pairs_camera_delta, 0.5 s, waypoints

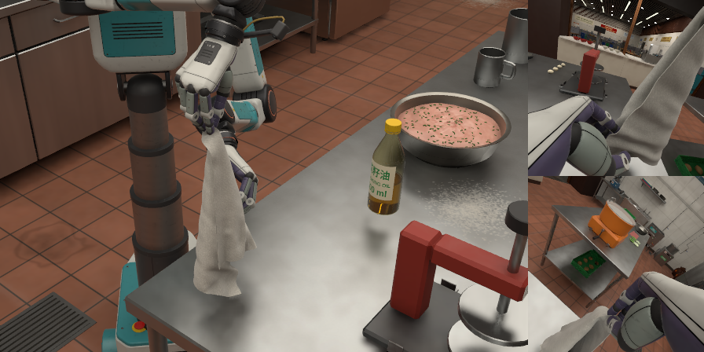R -87 -87 1134, -1 83 55, -56 46 -69, 0, tips 16 46 119, 21 59 122, 4 57 122, -12 53 120, -28 56 107. L -77 64 1309, -33 89 -31, -92 -22 33, 21, tips 15 -31 122, 21 -67 123, 4 -66 123, -13 -66 120, -27 -65 107. Camera 914, 1 -84 -55

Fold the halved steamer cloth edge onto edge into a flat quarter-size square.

R: position x=+0 y=+0 z=+0 thumb thumb_x=+1 thumb_y=+8 thumb_z=-4 index index_x=-1 index_y=-10 index_z=-3 middle middle_x=+0 middle_y=-2 middle_z=-1 ring ring_x=+0 ring_y=+0 ring_z=+0 little little_x=+0 little_y=+1 little_z=+0 | L: position x=+5 y=+2 z=-2 grip=-16 thumb thumb_x=+0 thumb_y=-9 thumb_z=+0 index index_x=+0 index_y=+8 index_z=-1 middle middle_x=+0 middle_y=+10 middle_z=+0 ring ring_x=+0 ring_y=+10 ring_z=+0 little little_x=+0 little_y=+6 little_z=+0
